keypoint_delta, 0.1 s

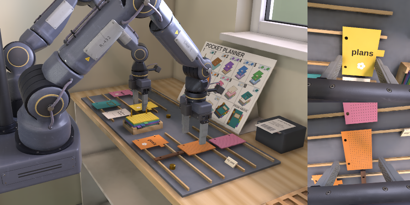R 132 484 1001, 0 100 -1, 49 0 -87, 83. L -54 514 1346, 0 100 0, 49 0 -87, 69. Base. Camera 552, 0 35 94, 100 -1 0

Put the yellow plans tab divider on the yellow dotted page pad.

R500500500500500500500500500 L501464489495499509505499492 B500500500
